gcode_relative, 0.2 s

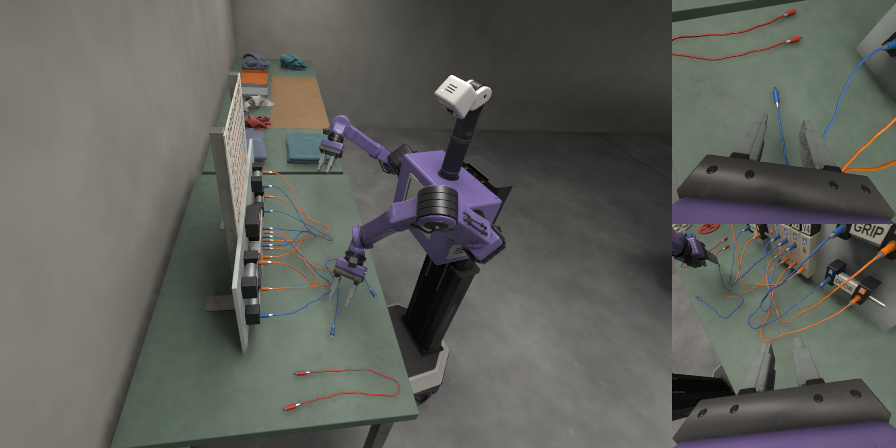R 338 -405 203, 50 55 -67, 74 -67 0, 28. L 459 155 75, 47 46 -75, 71 -71 1, 46. Base. Camera 771 780 954, -31 -71 -64, -94 33 8

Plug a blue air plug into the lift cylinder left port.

T2 G91 G1 X3.0 Y0.9 Z1.7 A1.2 B-0.9 C4.4 S45.8
